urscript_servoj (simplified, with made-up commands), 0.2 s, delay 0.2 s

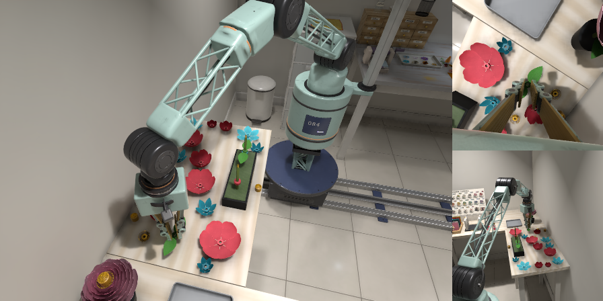R joints 27 58 60 0 62 -51, 936 -455 60, 0 0 -100, 41 -91 0, 17. Torso joints 21. Base. Camera 1278 -208 788, -69 -17 -70, -23 97 0
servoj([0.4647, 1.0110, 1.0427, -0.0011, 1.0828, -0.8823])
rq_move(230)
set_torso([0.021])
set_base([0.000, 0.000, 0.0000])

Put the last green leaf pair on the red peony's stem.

servoj([0.4627, 0.9181, 1.0839, 0.0028, 1.1411, -0.8951])
rq_move(237)
